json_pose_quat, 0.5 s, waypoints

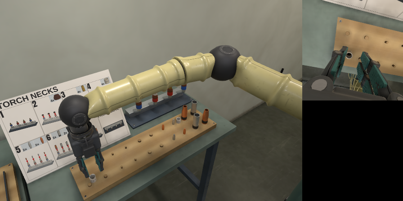R 596 414 65, 0 0 -100, 3 -100 0, 36. Camera 108 443 643, 72 -38 -58, -48 -88 -2
{"arm": {"position": [0.596, 0.414, 0.065], "rotation": [0.001, 1.000, 0.015, 0.001], "gripper": 0.036}}

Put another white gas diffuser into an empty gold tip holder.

{"arm": {"position": [0.589, 0.422, 0.049], "rotation": [-0.001, 1.000, 0.016, 0.000]}}
